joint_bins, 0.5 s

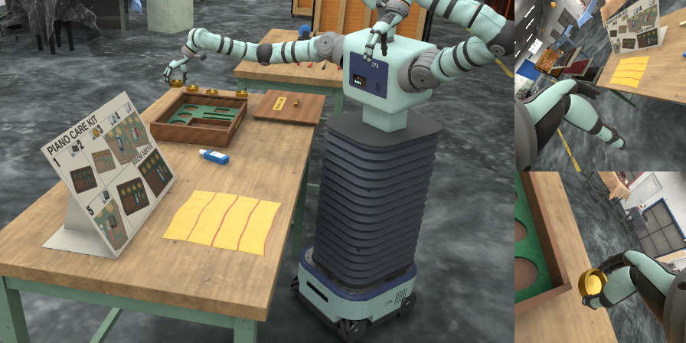R joints 38 69 2 61 80 -82 19, 547 -641 104, -2 -9 -100, 97 -26 0, 49, tips 13 9 105, 18 70 105, 3 70 105. L joints 153 95 -95 122 -117 118 -150, 379 267 403, 1 -1 -100, -97 -26 -1, 81, tips 13 10 103, 18 -89 104, 3 -90 105. Torso joints 224. Base. Camera 1431 1214 725, -52 -73 -45, -83 56 4

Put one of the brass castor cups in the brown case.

127 122 130 141 148 122 101 108 128 128 128 128 128 128 128 128 128 128 128 128 128 128 128 128 255 128 128 128 128 128 128 128 128 128 128 128 128 128
